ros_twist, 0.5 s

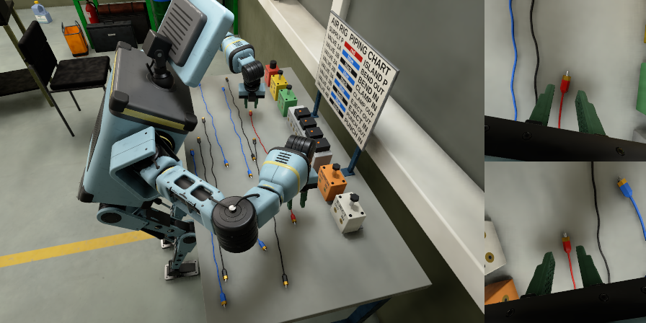R 483 -378 81, -2 -26 -97, -100 6 0, 32. L 479 191 63, 5 25 -97, 98 -21 0, 32. Base. Camera 191 -851 861, 16 66 -74, 97 -23 0

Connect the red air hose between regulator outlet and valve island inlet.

right_twist: {linear: {x: 0.000, y: -0.009, z: -0.091}, angular: {x: 0.00, y: 0.00, z: -0.05}}
right_gripper: {position: 0.032}
left_twist: {linear: {x: 0.008, y: 0.013, z: -0.067}, angular: {x: 0.02, y: 0.00, z: 0.02}}
left_gripper: {position: 0.032}
cmd_vel: {linear: {x: 0.000, y: 0.000}, angular: {z: 0.000}}
